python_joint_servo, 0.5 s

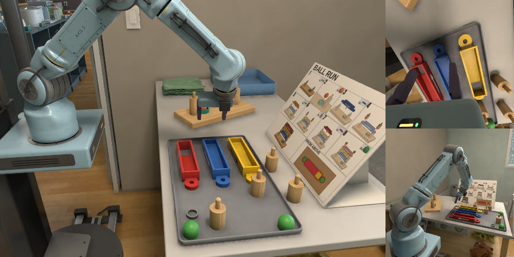R joints 27 43 17 92 -3 58 60, 606 -85 127, 5 35 -93, 99 -13 0, 67. Torso joints 515. Base. Camera 404 -910 496, 12 89 -44, 99 -13 0
arm.servo_j([0.471, 0.748, 0.301, 1.609, -0.060, 1.005, 1.046])
arm.gripper.move(0.067)
torso.move(0.515)
base.move(0.000, 0.000, 0.000)

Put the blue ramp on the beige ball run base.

arm.servo_j([0.640, 0.930, 0.368, 1.458, -0.150, 1.134, 0.771])
